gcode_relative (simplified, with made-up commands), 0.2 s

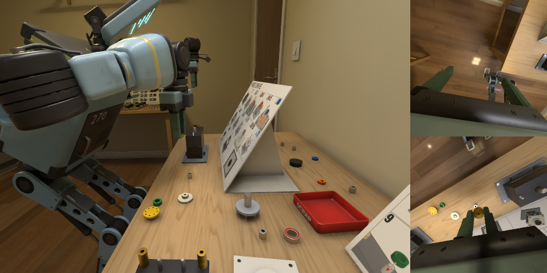R 458 -218 139, -1 0 -100, 26 97 0, 23. L 448 363 247, 0 0 -100, 0 -100 0, 110. Base. Camera 570 -757 297, -6 95 -30, 100 5 -5

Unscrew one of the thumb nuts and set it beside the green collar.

T1 G91 G1 X-5.5 Y-13.5 Z-3.3 A0.3 B-0.1 C-8.0 S17.2
